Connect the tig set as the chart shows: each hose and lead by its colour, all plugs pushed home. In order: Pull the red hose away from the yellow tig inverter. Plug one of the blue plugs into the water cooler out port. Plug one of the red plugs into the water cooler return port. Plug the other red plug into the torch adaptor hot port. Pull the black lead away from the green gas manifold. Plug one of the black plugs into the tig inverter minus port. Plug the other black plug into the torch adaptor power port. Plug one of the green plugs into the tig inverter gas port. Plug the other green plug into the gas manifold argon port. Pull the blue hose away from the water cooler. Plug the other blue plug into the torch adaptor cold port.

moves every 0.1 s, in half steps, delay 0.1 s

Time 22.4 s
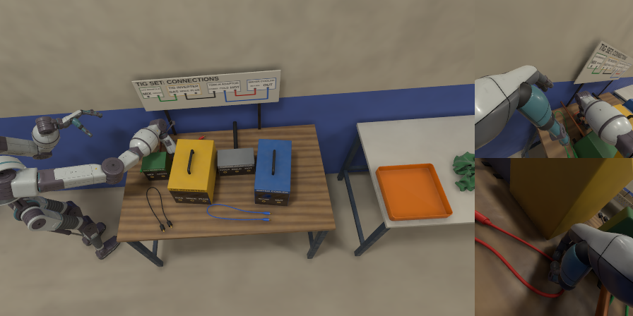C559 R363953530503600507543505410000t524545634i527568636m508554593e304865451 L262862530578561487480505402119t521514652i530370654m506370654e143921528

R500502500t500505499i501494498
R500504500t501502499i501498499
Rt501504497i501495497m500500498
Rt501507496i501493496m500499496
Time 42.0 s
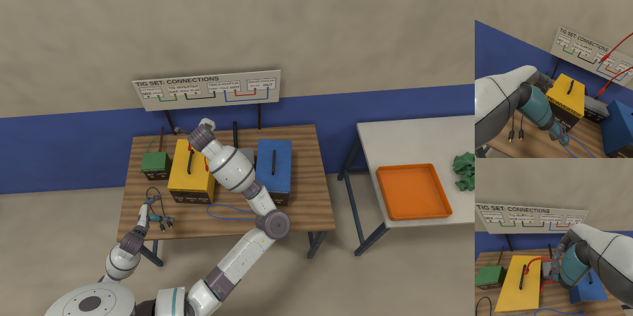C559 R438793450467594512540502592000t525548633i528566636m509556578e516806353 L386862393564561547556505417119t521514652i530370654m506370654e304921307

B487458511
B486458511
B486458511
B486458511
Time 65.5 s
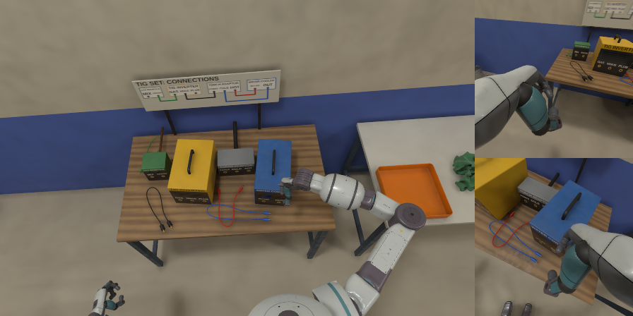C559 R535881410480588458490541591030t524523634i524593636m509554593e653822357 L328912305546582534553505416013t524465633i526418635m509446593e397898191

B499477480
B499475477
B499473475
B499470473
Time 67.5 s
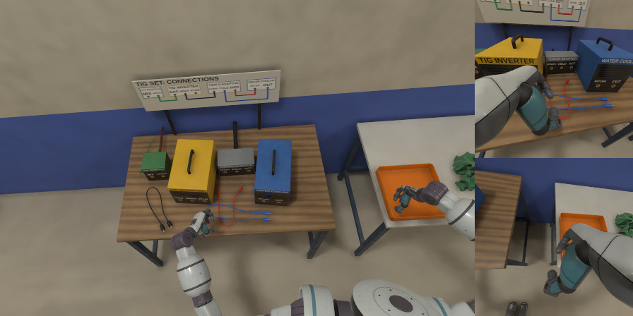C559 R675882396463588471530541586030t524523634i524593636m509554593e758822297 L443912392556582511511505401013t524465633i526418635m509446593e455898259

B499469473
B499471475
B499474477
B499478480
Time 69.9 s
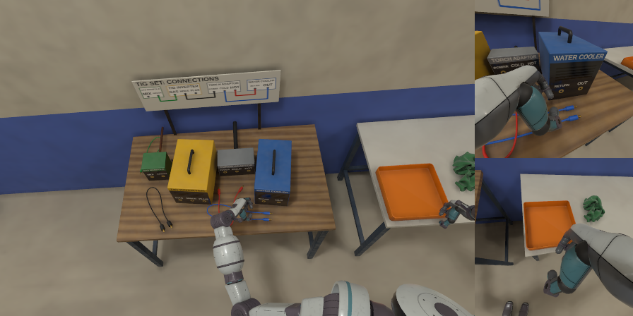C559 R720882378459588477543541580030t524523634i524593636m509554593e787822267 L491925410557582497491502400013t524465633i526418635m509446593e484900278

L508542502497504501500
L505530503499504502500
L502514501
L500504500
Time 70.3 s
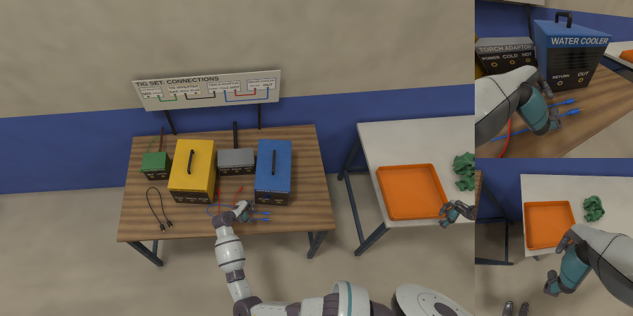C559 R719882378459588477543541580030t524523634i524593636m509554593e787822267 L493934410557582492487500401013t524465633i526418635m509446593e485901281

hold
hold
L517512484
L534526471500502500500
L543536472498504499500
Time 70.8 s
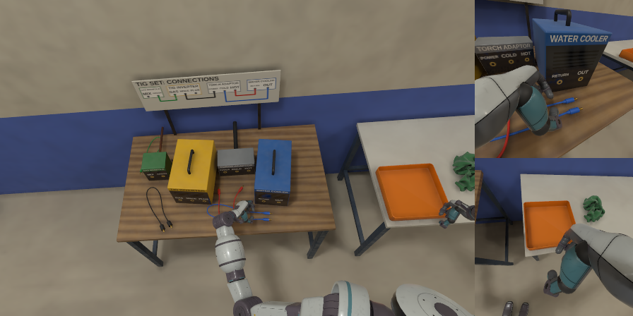C559 R719882378459588477543541580030t524523634i524593636m509554593e787822267 L494936409557582492486500401013t524465633i526418635m509446593e486902280

L542536485500504500500
L533538499500504500500
L522536506
L511530509
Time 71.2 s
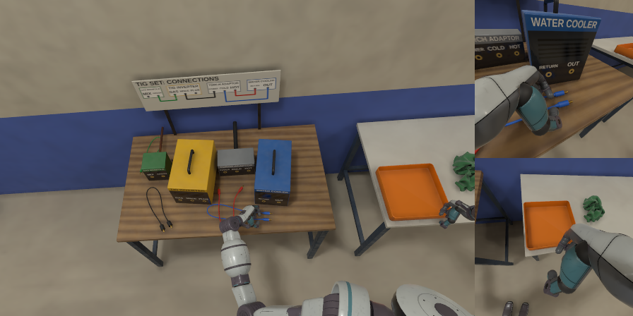C559 R720882378459588477543541580030t524523634i524593636m509554593e787822267 L503944405556582491484500401013t524465633i526418635m509446593e490906276

L504528505
L502526501
L499524497
L497516489
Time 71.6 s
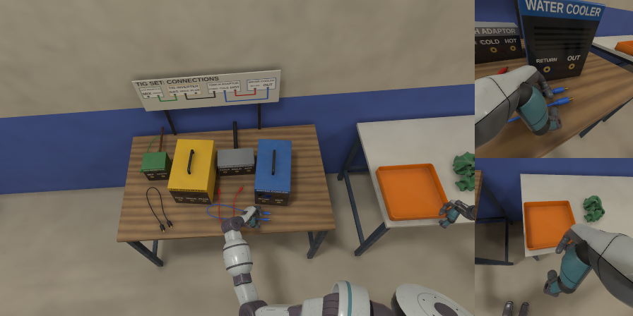C559 R719882378459588477543541580030t524523634i524593636m509554593e787822267 L504950407557582490483500401013t524465633i526418635m509446593e492907277

L496508479
L495502474
L495500474
L495494481500502500500
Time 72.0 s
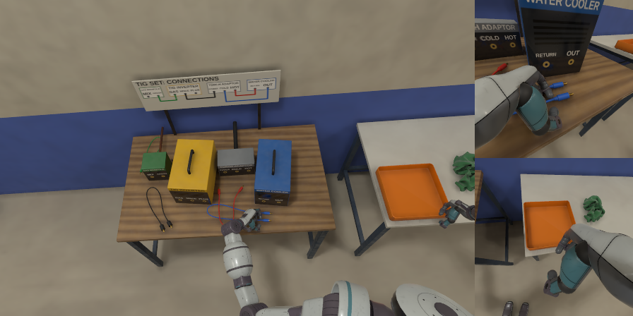C559 R719882378459588477543541580030t524523634i524593636m509554593e787822267 L503952403557582490484500401013t524465633i526418635m509446593e492908274

L495488490
L493478503
L493474512
L492472516
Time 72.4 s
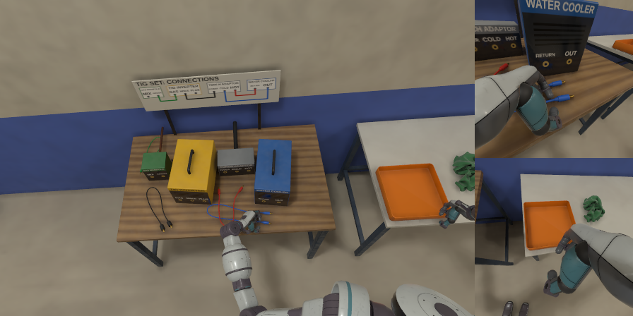C559 R719882378459588477543541580030t524523634i524593636m509554593e787822267 L502950400556582490483500401013t524465633i526418635m509446593e491907272

L494476513
L498484508
L498494503
hold
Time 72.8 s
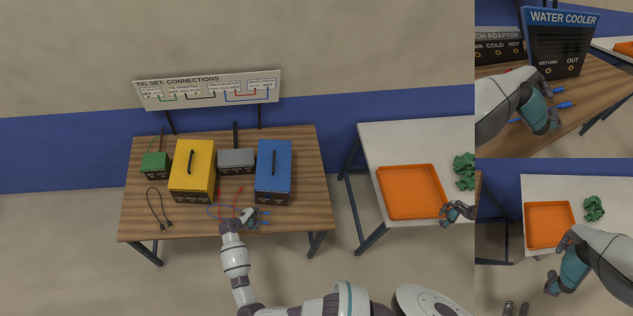C559 R719882378459588477543541580030t524523634i524593636m509554593e787822267 L501945403556582490483500401013t524465633i526418635m509446593e489905274

L500500500
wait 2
L523508497
L544516496500502500500
L547520496
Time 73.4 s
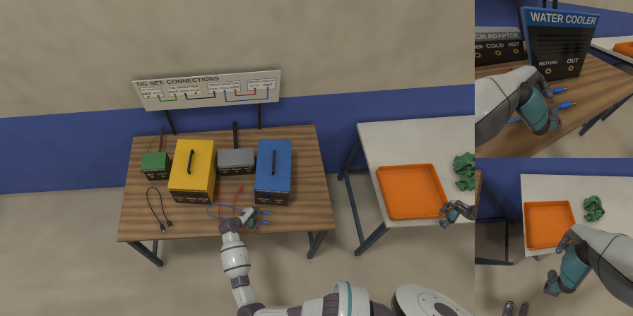C559 R719882378459588477543541580030t524523634i524593636m509554593e787822267 L502945403557582490483500402013t524465633i526418635m509446593e490906274

L536516498500502500500
L524520498
L513522498
L503520499
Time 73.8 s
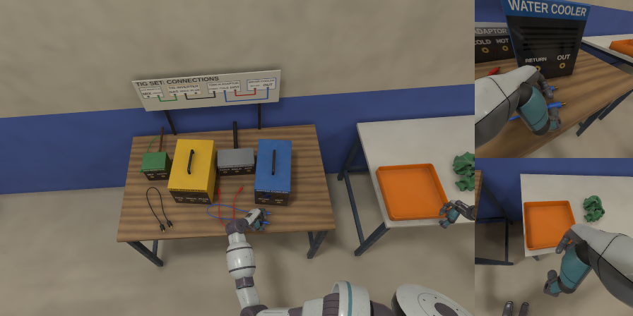C559 R720882378459588477543541580030t524523634i524593636m509554593e787822267 L511949402556582489481500402013t524465633i526418635m509446593e493908273

L500514500
L500508500
hold
hold
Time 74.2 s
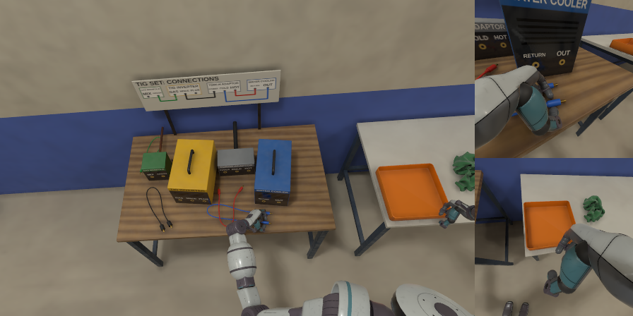C559 R719882378459588477543541580030t524523634i524593636m509554593e787822267 L511952402556582489481500402013t524465633i526418635m509446593e494909273

hold
L500502500
L500506500
L500510500
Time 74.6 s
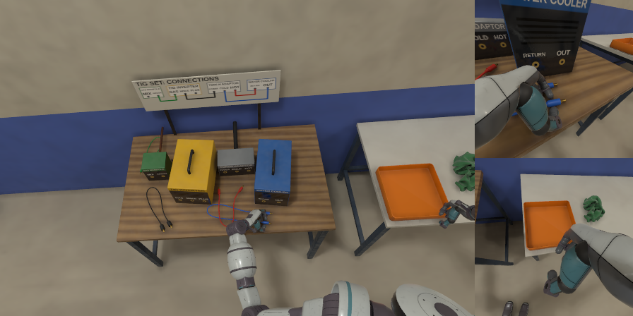C559 R719882378459588477543541580030t524523634i524593636m509554593e787822267 L511952402556582489481500402013t524465633i526418635m509446593e494909273

L500512500
L500500500m499500500
hold
Lt499500501
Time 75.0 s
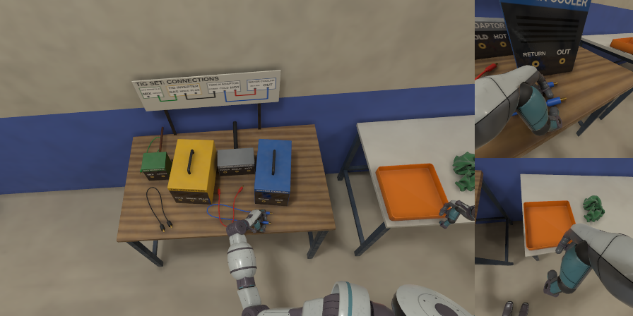C559 R720882377459588477543541580030t524523634i524593636m509554593e787822267 L511953402556582489481500402013t525465633i526418635m509446593e494909273

Lt499500500
Lt499500500
hold
hold
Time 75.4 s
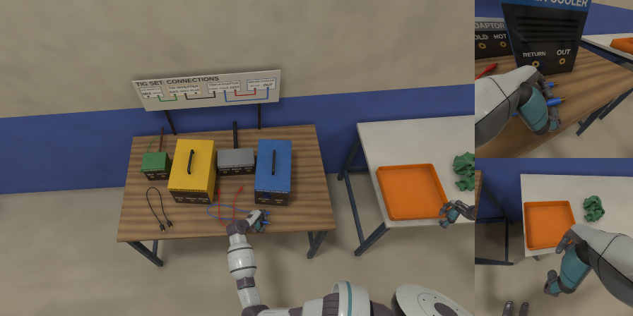C559 R719882378459588477543541580030t524523634i524593636m509554593e787822267 L511953402556582489481500402013t524465633i526418635m508446593e494909273

Lt500496500i501504500
Lt500495500i501505500
Li501505500
Li500505500
